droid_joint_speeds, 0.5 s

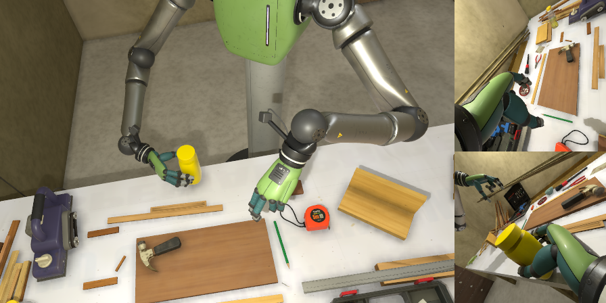R joints 30 31 -52 68 134 -62 -23, 456 -45 78, -61 76 -21, 78 63 0, 78, tips 15 4 125, 21 101 126, 4 93 125, -12 93 122, -28 96 106. L joints 36 53 -25 117 52 -84 26, 529 283 263, 0 1 -100, -98 21 0, 83, tips 15 2 124, 24 -96 125, 6 -97 125, -10 -40 65, -21 -39 59. Camera 879 439 1019, -46 -35 -82, -51 86 -7

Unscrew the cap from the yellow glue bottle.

[0.00, 0.00, 0.00, 0.00, 0.00, 0.00, 0.00, 0.24, 0.000, 0.003, 0.000, 0.000, -0.003, 0.000, 0.000, -0.013, 0.000, 0.000, -0.008, 0.000, 0.000, -0.014, 0.003, 0.07, -0.11, -0.10, -0.02, 0.31, 0.09, -0.54, 0.13, 0.000, 0.000, 0.000, 0.000, 0.000, 0.000, 0.000, 0.000, 0.000, 0.000, 0.000, 0.000, 0.000, 0.000, 0.000]
